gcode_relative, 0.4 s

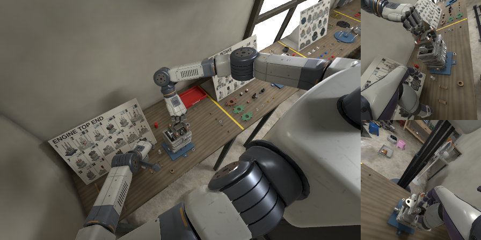R 479 73 226, 0 0 -100, -100 5 0, 13, tips 15 28 125, 15 67 126, 6 44 74, -10 40 66, -21 39 59. L 417 296 170, 0 0 -100, -67 74 0, 81, tips 15 2 124, 24 -95 125, 6 -95 125, -10 -40 66, -21 -39 59. Base. Camera 88 344 950, 44 -31 -84, -58 -82 0

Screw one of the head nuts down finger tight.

T1 G91 G1 X0.0 Y0.0 Z0.0 A0.0 B0.0 C0.0 S0.0
T1 M100 (thumb) 0.1 4.6 0.0
T1 M100 (index) 1.0 -4.9 0.1
